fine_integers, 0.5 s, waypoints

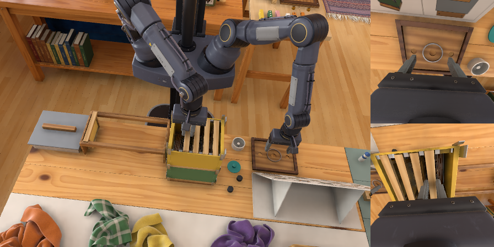R 487 49 254, 5 0 -100, 0 -100 0, 18. L 396 439 58, 0 0 -100, 0 -100 0, 82. Camera 1058 42 1122, -57 -1 -82, -9 99 6
48690,4891,25374,-31396,-74,-712,1805,39587,43945,5751,31408,-19,0,8198

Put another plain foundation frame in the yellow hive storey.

48763,4958,24537,-31414,-62,-102,3305,39576,43945,5754,31417,-21,-2,8198
